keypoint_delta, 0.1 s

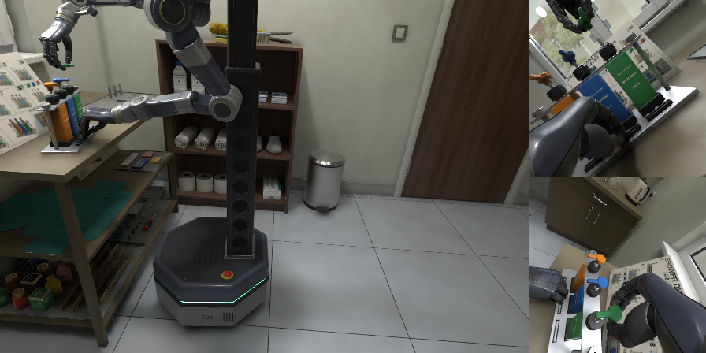R -694 188 1180, 0 100 0, -34 0 -94, 20, tips 15 30 124, 24 65 125, 6 65 124, -10 43 56, -22 41 51. L -612 409 1108, -58 82 0, 82 58 0, 0, tips 14 -49 123, 22 -56 126, 3 -51 126, -13 -47 122, -28 -49 109. Base. Camera 1199, 2 45 89, 100 -5 0

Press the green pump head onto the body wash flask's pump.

R500505500495499485505499513t503521493i498487496m500491496r499500500l500499500 L497505498504503499496498499t501499499i499505498m500503499r500500500l500500500 B500500500
